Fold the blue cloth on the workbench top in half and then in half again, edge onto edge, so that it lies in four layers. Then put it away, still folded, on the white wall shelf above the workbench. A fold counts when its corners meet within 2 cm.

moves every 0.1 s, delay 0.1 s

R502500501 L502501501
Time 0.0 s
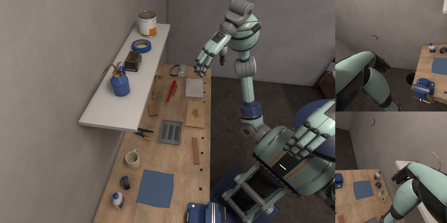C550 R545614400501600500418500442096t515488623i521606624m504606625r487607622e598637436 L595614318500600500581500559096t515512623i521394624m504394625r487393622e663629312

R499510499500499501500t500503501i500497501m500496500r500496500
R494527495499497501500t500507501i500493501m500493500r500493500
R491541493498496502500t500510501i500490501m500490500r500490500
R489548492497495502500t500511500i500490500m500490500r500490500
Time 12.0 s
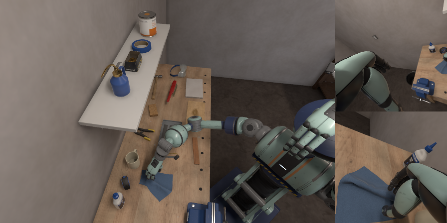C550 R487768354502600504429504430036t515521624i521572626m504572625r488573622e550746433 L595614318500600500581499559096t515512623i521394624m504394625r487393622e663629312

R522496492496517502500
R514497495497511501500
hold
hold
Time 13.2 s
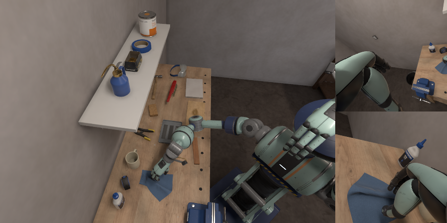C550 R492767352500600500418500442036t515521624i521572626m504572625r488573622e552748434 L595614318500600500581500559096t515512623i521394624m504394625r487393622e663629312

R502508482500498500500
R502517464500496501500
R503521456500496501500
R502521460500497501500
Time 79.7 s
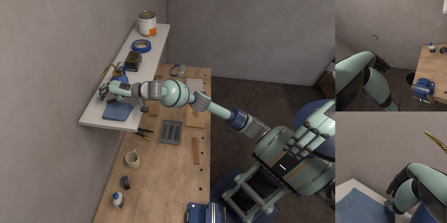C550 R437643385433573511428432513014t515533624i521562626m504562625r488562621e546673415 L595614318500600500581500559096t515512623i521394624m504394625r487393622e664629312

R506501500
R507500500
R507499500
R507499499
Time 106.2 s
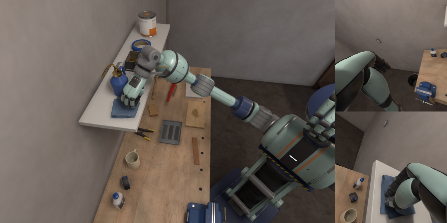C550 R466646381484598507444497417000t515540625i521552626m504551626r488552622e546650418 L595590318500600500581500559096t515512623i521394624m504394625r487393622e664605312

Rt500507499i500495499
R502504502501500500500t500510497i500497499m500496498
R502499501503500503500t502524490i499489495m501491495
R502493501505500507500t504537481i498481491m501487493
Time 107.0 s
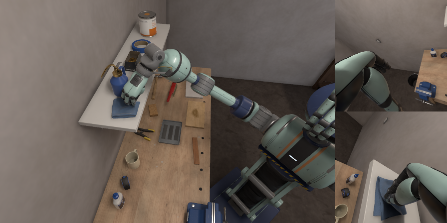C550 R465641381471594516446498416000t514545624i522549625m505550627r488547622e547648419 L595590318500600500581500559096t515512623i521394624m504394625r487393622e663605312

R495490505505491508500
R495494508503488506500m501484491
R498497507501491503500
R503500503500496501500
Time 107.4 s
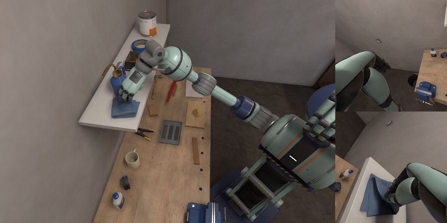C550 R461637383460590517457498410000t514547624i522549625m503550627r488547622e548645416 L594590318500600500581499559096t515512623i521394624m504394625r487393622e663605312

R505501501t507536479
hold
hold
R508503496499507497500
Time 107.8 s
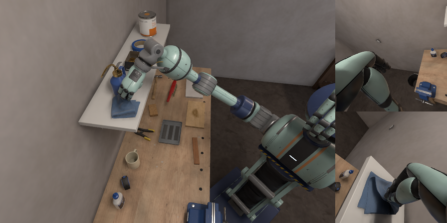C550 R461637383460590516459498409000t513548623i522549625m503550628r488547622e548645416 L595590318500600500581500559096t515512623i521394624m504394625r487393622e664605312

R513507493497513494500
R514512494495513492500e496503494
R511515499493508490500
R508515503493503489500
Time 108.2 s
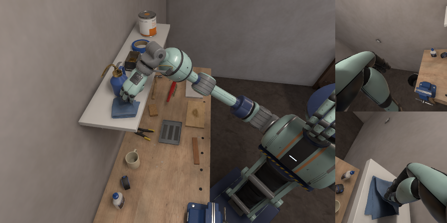C550 R464640381470594517446498416000t513549623i522549625m503551628r488547622e548647419 L595590318500600500581500559096t515512623i521394624m504394625r487393622e663605312

R507515504493500490500
R505510502496500494500
hold
R504501500
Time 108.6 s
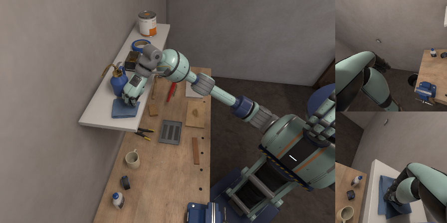C550 R466645382481598510444498417000t513551623i522548625m502551628r488547622e547649419 L594590318500600500581500559096t515512623i521394624m504394625r487393622e663605312

Rt507532481
hold
hold
hold
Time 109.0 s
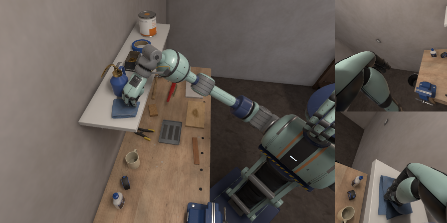C550 R466645382481598510444498417000t513551623i522548625m502551628r488547622e547649419 L595590318500600500581500559096t515512623i521394624m504394625r487393622e663605312

R504501501
hold
hold
hold
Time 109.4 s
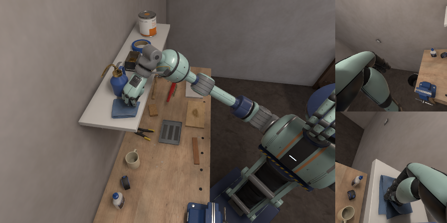C550 R466645382481598511444498417000t513551623i522548625m502551628r488547622e547649419 L595590318500600500581500559096t515512623i521394624m504394625r487393622e663605312

R504499503499498501500t506528484i497482491m503487492r499502500
R505499505498496501500t504507495i499496497m502499495r499510501
R505498507497494501500t503484501i500514500m502511497r499515500
R506498507497494502500t503477502i501519500m502515499r500516500
R506498506497494502500t503471503i499517501m502516499r501509499
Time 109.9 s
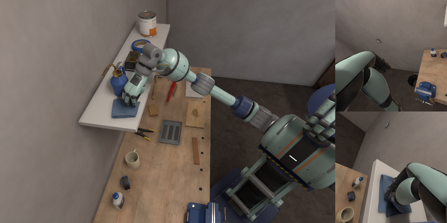C550 R466644383479598507450495414000t513546622i522554624m503557625r487559622e547650421 L595590318500600500581500559096t515512623i521394624m504394625r487393622e663605312

R506499505497494502500m501510500r501509500
R505500504497493501500t500493500i499504500m501504500
R504501503498494501500r500504500
R505501501498494502500
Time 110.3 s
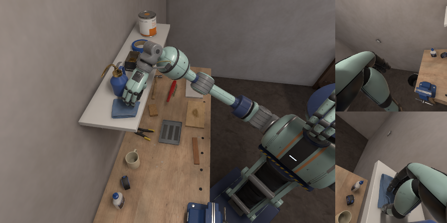C550 R467644385477597501458491410031t516523624i521569625m504570625r488570622e547651423 L595590318500600500581500559096t515512623i521394624m504394625r487393622e663605312

R505501501497494502500
R505501502497494501500
R505501501498495501500
R504501501499497501500
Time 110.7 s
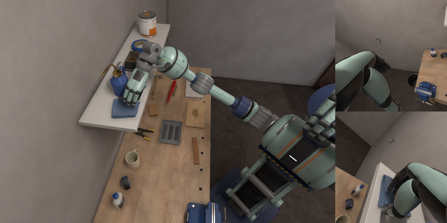C550 R468644385475597495466487407031t515524624i521570625m504570625r488570622e547652424 L595590318500600500581500559096t515512623i521394624m504394625r487393622e663605312

hold
hold
hold
R504500500
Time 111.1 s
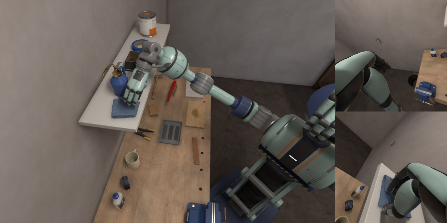C550 R467644385474596495467486406031t515524624i521570625m504570625r488570622e547652424 L595590318500600500581500559096t515512623i521394624m504394625r487393622e663605312

hold
R505500500
hold
hold
R503501500
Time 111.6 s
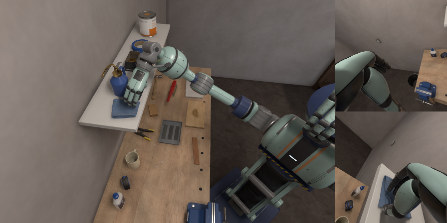C550 R468644385474596495467486406031t515524624i521570625m504570625r488570622e547652424 L595590318500600500581500559096t515512623i521394624m504394625r487393622e663605312

hold
hold
R503503500499499498500
R503505500498498495500
R503507500498498494500
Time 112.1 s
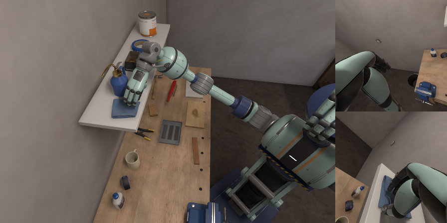C550 R467645385476597494468486406031t515524624i521570625m504570625r488570622e547651422 L595590318500600500581500559096t515512623i521394624m504394625r487393622e663605312

R504507500498498494500
R505506500
Rr500499500
Rt501505500i500497500m500498500r500495500
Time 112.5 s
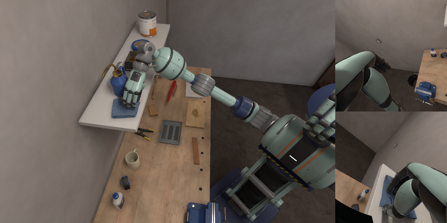C550 R467646384483598491469486406031t514524624i521570625m504570625r488570622e547649418 L595590318500600500581500559096t515512623i521394624m504394625r487393622e664605312

Rt502509499i500495499m500497499
Rt502513498i500493499m500496499r500496500
R504504498t503523493i499487497m500493498r500497500
R504502497498500500500t504531486i499481493m500489496r500497500
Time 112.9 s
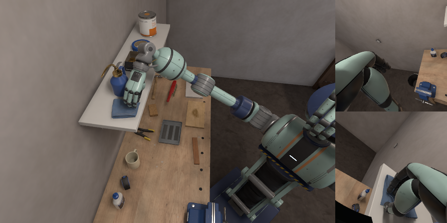C550 R467646385483598491469486406015t515534622i521563624m504566624r488565622e547649418 L595590318500600500581500559096t515512623i521394624m504394625r487393622e663605312

R505501497497500501500t503526488i499483494m500490497r500496500
R506501498t502513494i500489496m500494499r500495500
R506502499497500501500t501505499i500492498m500498501
R505501497497500501500t500501500i500494498r500496500
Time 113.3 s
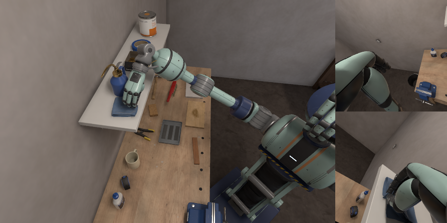C550 R467646383482598489469484406000t516546619i521559624m504558623r488560622e546650419 L595590318500600500581500559096t515512623i521394624m504394625r487393622e663605312

R504502497497500502500t500503500i499492498m500498500r500497500
R504502497497500502500m500497500r500497500
R504502498496500501500
R504501498496500501500t501505498i500491497m500497499r500498500
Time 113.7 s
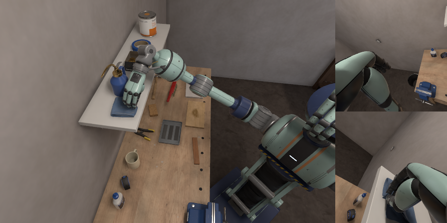C550 R466646382480597484470479407000t516545620i521558625m504557624r488556622e546653422 L595590318500600500581500559096t515512623i521394624m504394625r487393622e663605312

R504501499t501506498m500497499
R504501500
R504501499499500500500
Ri499491497m500497499r500499500
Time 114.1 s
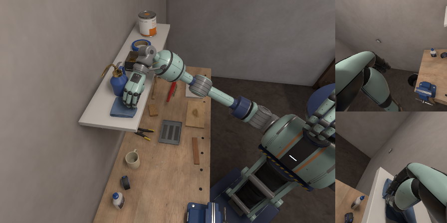C550 R466646381480596482470476408000t516545621i521558625m504557624r488554622e545655423 L595590318500600500581500559096t515512623i521394624m504394625r487393622e663605312

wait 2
Rt501507498i499490497
hold
Rm501497499r500499500
Rt501508497m501496498
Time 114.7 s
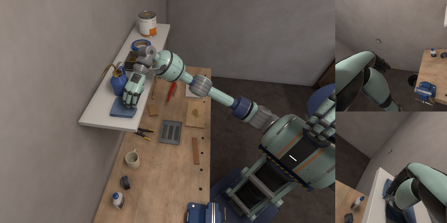C550 R466646381480596481469476408000t516545621i521558625m504556625r488553622e545655423 L595590318500600500581500559096t515512623i521394624m504394625r487393622e663605312

Ri500489496
R504502501r500499500
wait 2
Rt501510496i499488496m500495498
Rt501514494i498486495m500494498
R504500500500501502500t500510496i499488496m500495499
R504495500501501505500t501514494i499486495m500494498
R503491501502502507500i499486494r500499500
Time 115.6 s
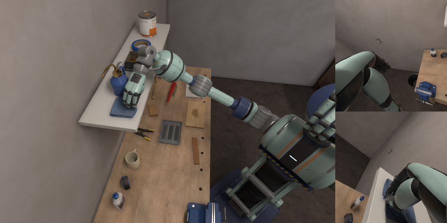C550 R466646381478596482469475408000t516545622i521557626m504555625r488552622e545656424 L595590318500600500581500559096t515512623i521394624m504394625r487393622e663605312

R503489500503501508500t500510497i499489496m500496498
R503488500503501509500t500510496m500496498
R502488500502500509500i499488496r500499500
R500489502502499509500m501495498
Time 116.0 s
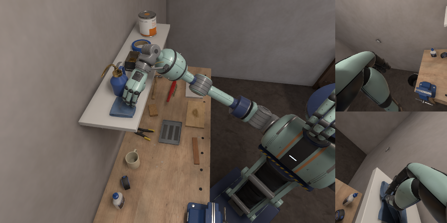C550 R465642381467593486471476408000t516545622i522558626m504555625r488551622e546655426 L595590318500600500581500559096t515512623i521394624m504394625r487393622e663605312

R499491503502497508500
R498492505502494507500
R497495507501491505500t500511496
R499497506500492503500
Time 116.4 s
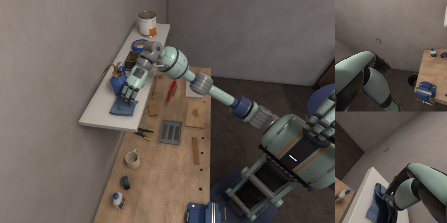C550 R463638383458590487479476405000t517544622i522557626m504555625r488550622e547651423 L595590318500600500581500559096t515512623i521394624m504394625r487393622e663605312

R503500503500495502500t501513495i498487495m500495497
R505501501r500499500
Rt500511495i499487495
hold
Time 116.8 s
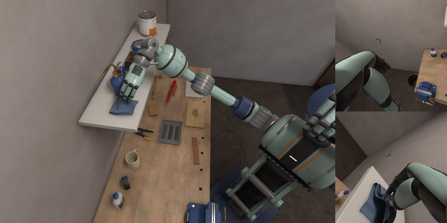C550 R462637384457589484486476404000t516545622i521558626m504555625r488550622e547650421 L595590318500600500581500559096t515512623i521394624m504394625r487393622e663605312

hold
Rm500495498
hold
hold
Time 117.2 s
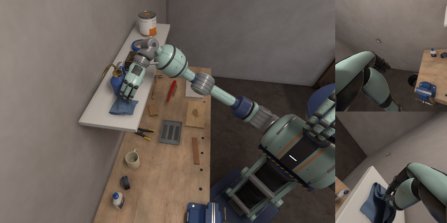C550 R462637384457589484485476404000t516545622i522557626m504554625r488549622e547650421 L595590318500600500581500559096t515512623i521394624m504394625r487393622e663605312

hold
hold
hold
hold
hold
hold
hold
hold
hold
hold
hold
hold
hold
Rt501511496
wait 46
R508504500499503496500
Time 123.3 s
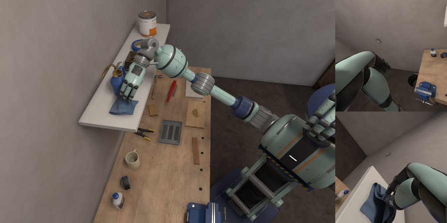C550 R462637384457589484485476404000t516545622i522557626m504554625r488549622e547650421 L595590318500600500581500559096t515512623i521394624m504394625r487393622e663605312

R510507500499505492500
R510510500499506490500
R509510499498505491500
R509511500499504492500
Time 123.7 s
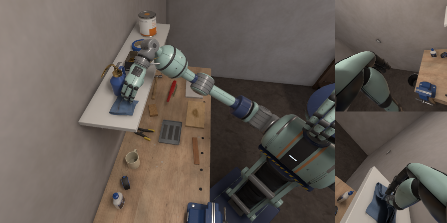C550 R464640384465593486476477406000t516545622i522557626m504554625r488549622e547651422 L595590318500600500581500559096t515512623i521394624m504394625r487393622e663605312

R508512500499502492500
R507512501499502491500t501512495
R507511500499501492500
R507507500
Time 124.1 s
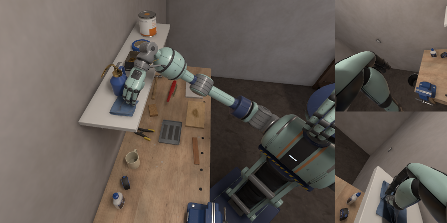C550 R465644384477596485470478407000t516544622i522557626m504554625r488549622e546652421 L595590318500600500581500559096t515512623i521394624m504394625r487393622e663605312

R506503500500500498500
hold
hold
hold
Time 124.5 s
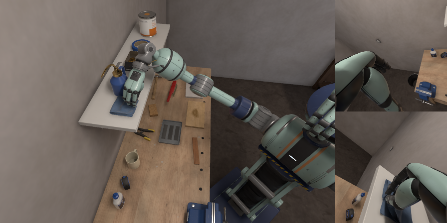C550 R466645384480597485469480407000t516544622i522557626m504554625r488549622e546651420 L595590318500600500581500559096t515512623i521394624m504394625r487393622e663605312

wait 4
R506502500
hold
hold
hold
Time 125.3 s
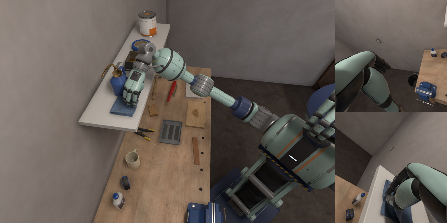C550 R466645384480597485469480407000t516544622i522557626m504554625r488549622e546651420 L595590318500600500581500559096t515512623i521394624m504394625r487393622e663605312

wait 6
R505503499502500502500t501511496
R505504498504499502500t500504498i499494497m501500499r499505500
R506504500504500502500t499489501i499506499m500510500r500511500
R506503501503500502500t499479502i499513500m500516500r500523501
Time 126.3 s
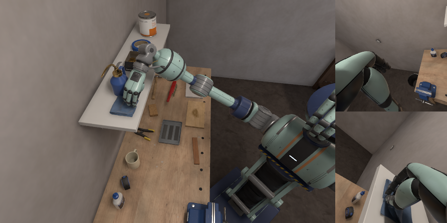C550 R466646383478597489470482406000t516544622i522557626m504556625r487552622e546652420 L595590318500600500581500559096t515512623i521394624m504394625r487393622e663605312

R506503503503500501500t499478502i499515500m500515500r500517500
R506501503t500486501i500509500m500508500
R505502504502500499500t501489501r500503499
R505503505502500499500t501492501
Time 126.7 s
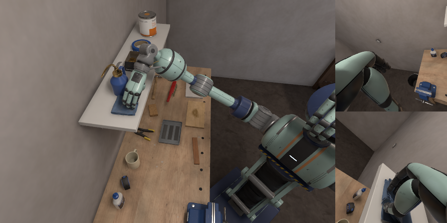C550 R467646384477597492470486406031t514525624i521571625m504571625r487571622e546652421 L595590318500600500581500559096t515512623i521394624m504394625r487393622e663605312

R505503504502500499500t501493501
R505503504
R505503504501501499500
R505503505501501499500
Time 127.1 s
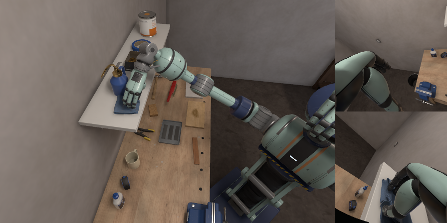C550 R467646385478597495470488405034t514522624i521571625m504571625r487572622e546651420 L595590318500600500581500559096t515512623i521394624m504394625r487393622e663605312

R505503504501500500500
Rt502496500
R504503502500500500500
Rt502498501
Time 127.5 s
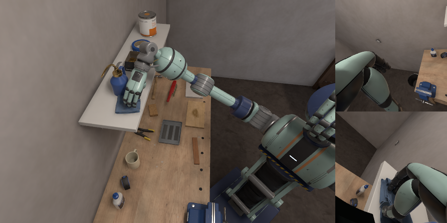C550 R467646386478597497470490405036t515520624i521571625m504571625r487572622e547650420 L595590318500600500581500559096t515512623i521394624m504394625r487393622e663605312

Rt501502500i500499500m500499500r500497500
Rt500508499i500496499m500498499r500494500
R505502501t501513497i500494499m500496499
R506495502500501502500t501510498
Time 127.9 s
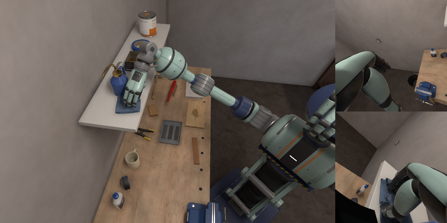C550 R467646387478598497470490405029t515525624i521569625m504570625r487568622e547650420 L595590318500600500581500559096t515512623i521394624m504394625r487393622e663605312

R507487503501502504500t500502500i500499500m500499500r500498500
R509485506503504506500t499496502i500501501m500500501r500498500
R512487509504505508500t499491502i500506501m500504501r500506500e502501508
R513492513504506508500e502506516
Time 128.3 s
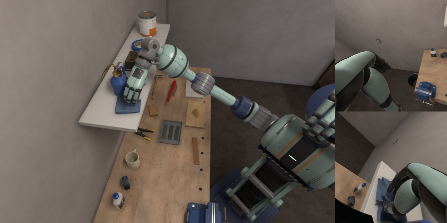C550 R468641388472596501467491406024t515528624i521567625m504568625r487565622e548650424 L594590318500600500581499559096t515512623i521394624m504394625r487393622e664605312

R515496518503507506500
R512500515501506503500
hold
hold
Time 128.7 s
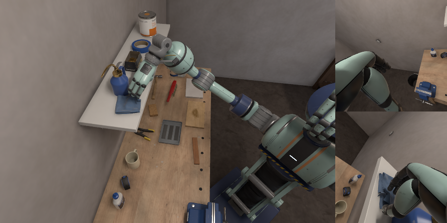C550 R472640394466594507459492409034t515523624i521571625m504571625r487572622e550654433 L595590318500600500581500559096t515512623i521394624m504394625r487393622e664605312

hold
R503503500501499499500
R503506502502498497500
R503507503502498496500
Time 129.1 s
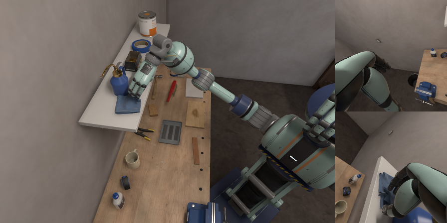C550 R472641394467594508460493409034t515523624i521571625m504572625r487572622e550654433 L594590318500600500581499559096t515512623i521394624m504394625r487393622e664605312

R502506502502498497500
R502505502502499498500
R502504502
R502504503
